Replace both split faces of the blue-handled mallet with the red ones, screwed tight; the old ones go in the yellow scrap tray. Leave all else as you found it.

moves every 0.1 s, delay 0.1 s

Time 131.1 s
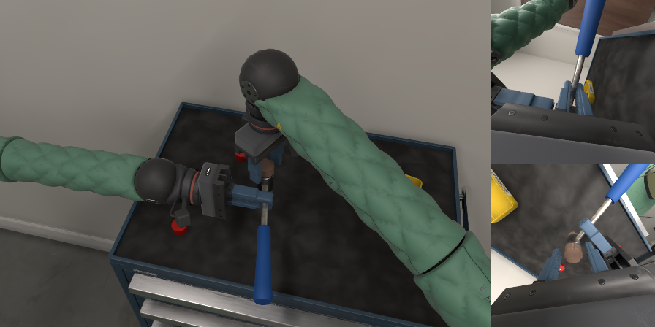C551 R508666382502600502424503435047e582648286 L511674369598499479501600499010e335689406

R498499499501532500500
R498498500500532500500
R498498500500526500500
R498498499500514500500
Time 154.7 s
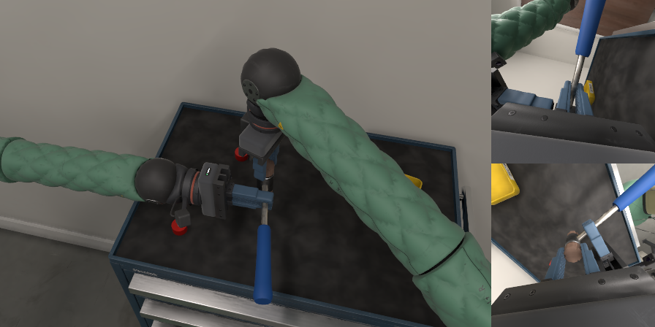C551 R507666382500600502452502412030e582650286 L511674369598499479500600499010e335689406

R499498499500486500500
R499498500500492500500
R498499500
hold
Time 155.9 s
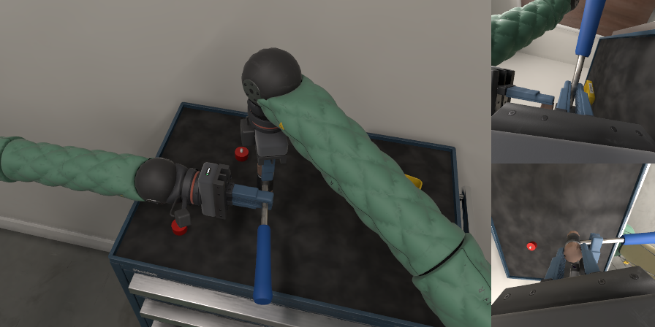C551 R507666381499600502525502403030e582651287 L511674369598499479500600499010e335689406

R499498499501461499500
R498498499501461500500
R498498500500461500500
R498498500500461499500
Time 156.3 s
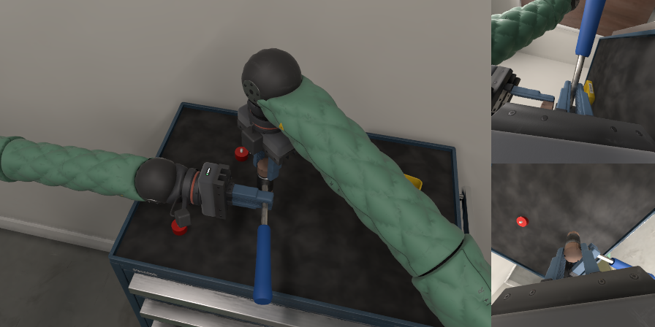C551 R507666380498600501572502431030e582651287 L511674369598499479500600499010e335689406

R498498500500460499500
R498498499500461499500
R499498499500461500500
R499498499500461500500
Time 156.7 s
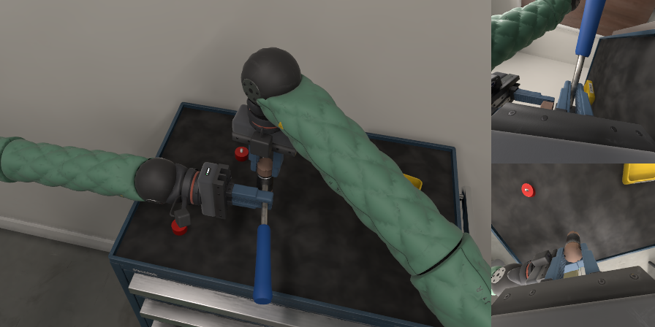C551 R508666380499600500598501480030e581651287 L511674369598499479501600499010e335689406

R499498499500466499500
R498498499500479499500
hold
hold
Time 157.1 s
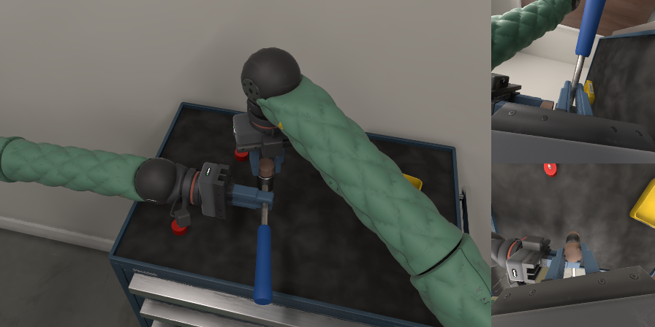C551 R508666380499600500598501519030e581652287 L511674369598499479501600499010e335689406

hold
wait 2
R498497499e500496501
hold
Re500492502
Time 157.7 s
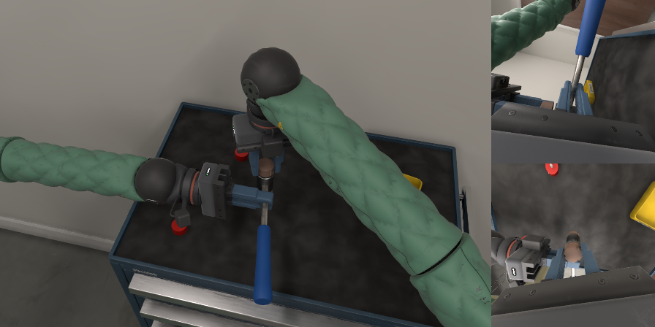C551 R508666380499600499598501519030e582650287 L511674369598499479501600499010e335689406

R498498500
R499497500e500494501
R499496499
Re500493501
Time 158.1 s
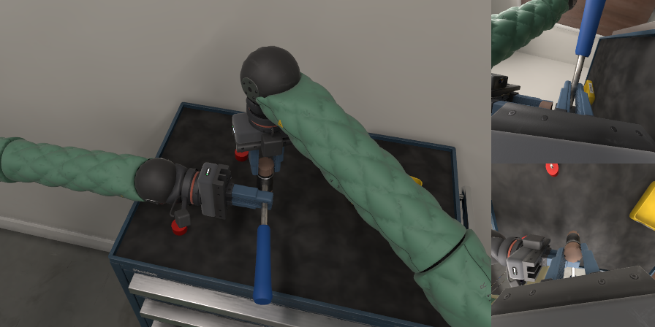C551 R508665380499600499598501519030e582646286 L511674369598499479501600499010e335688406

hold
R499497500e500493501
R498496500
Re500493501
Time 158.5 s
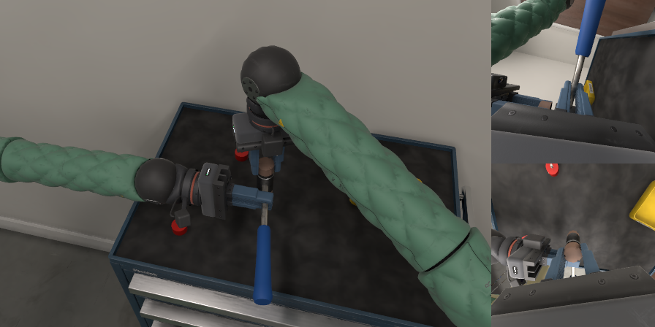C551 R508665380499600500598501519030e583643286 L511674369598499479501600499010e335688405

hold
hold
hold
hold
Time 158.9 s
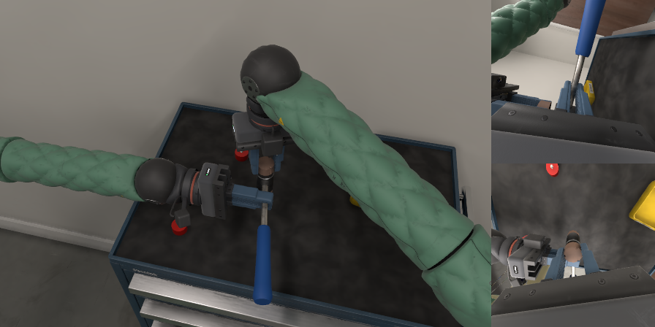C551 R508665380499600500598501519030e583642285 L511674369598499479501600499010e335689406

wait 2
R499498499
R499496499500500500490
R499492499e499495503
R498487500e499487503 Le502496502
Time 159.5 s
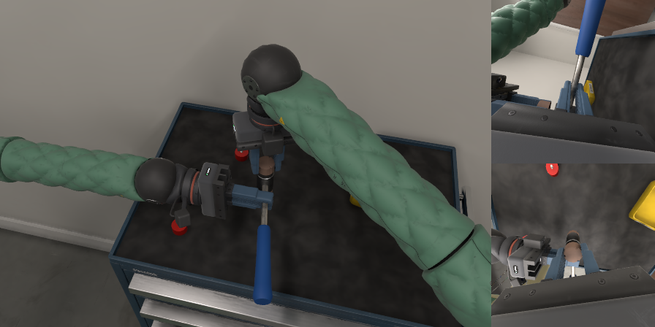C551 R508664380499600499598501519029e583641285 L511674369598499479501600499010e335689406

R499482500500501500500e500482503
R502481500500503500500
R507487500500507500500
R511494501500511500500
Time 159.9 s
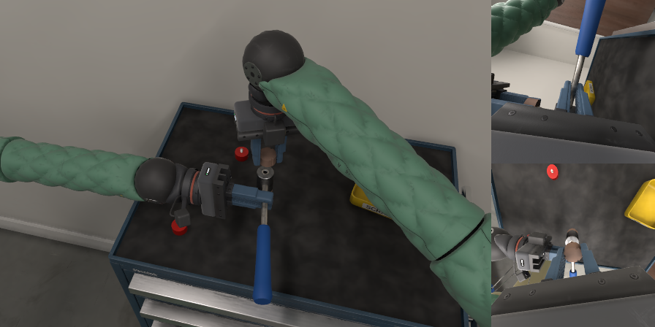C551 R510658380499600499599501514029e583635284 L511674369598499479501600499010e335689405

R516497502500515500500
R518499502500517499500
R520500502500518499500
R520500502500518499500
